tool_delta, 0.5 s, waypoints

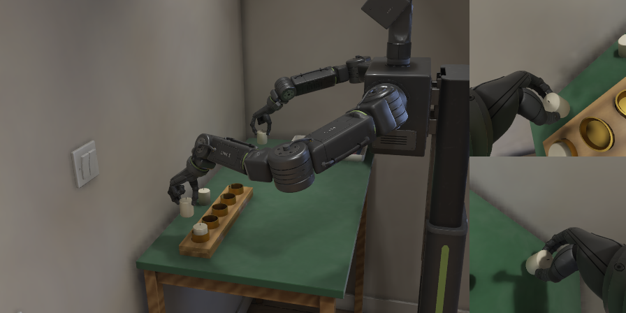R 75 628 1958, 0 100 0, -91 0 41, 33, tips 12 14 104, 20 59 105, 6 60 105, -9 36 47, -18 35 43. L -172 635 1368, -1 100 0, 93 1 -37, 33, tips 12 -14 105, 20 -60 105, 5 -59 105, -8 -36 47, -18 -35 43. Base. Camera 749, -2 35 94, 100 5 0

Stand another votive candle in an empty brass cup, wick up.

R604486500500500481486t501513498i500494499m500493498r501499501l500500500 L505511498500501502485t501484497i499508498m500507498r500500500l500500500 B500500500
